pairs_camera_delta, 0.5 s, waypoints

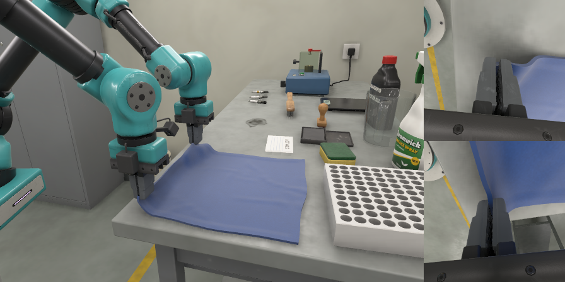R -133 94 584, 3 93 36, 95 9 -31, 3. L -45 -9 834, 4 93 37, 94 9 -32, 3. Camera 1243, -3 -93 -37

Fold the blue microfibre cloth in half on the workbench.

R: position x=+41 y=-38 z=-31 grip=+1 | L: position x=+40 y=-38 z=-30 grip=-1
